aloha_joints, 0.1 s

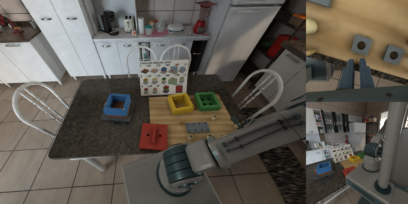R joints 98 51 18 112 -19 19 -75, 139 -453 57, 13 1 -99, 12 -99 0, 8. Torso joints 592. Base. Camera -4 125 838, 60 -21 -77, -33 -95 0
[1.717, 0.896, 0.313, 1.961, -0.337, 0.333, -1.315, 0.08, 0.592, 0.000, 0.000, 0.000]

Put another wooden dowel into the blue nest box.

[1.672, 0.825, 0.316, 2.044, -0.318, 0.312, -1.269, 0.00, 0.592, 0.000, 0.000, 0.000]
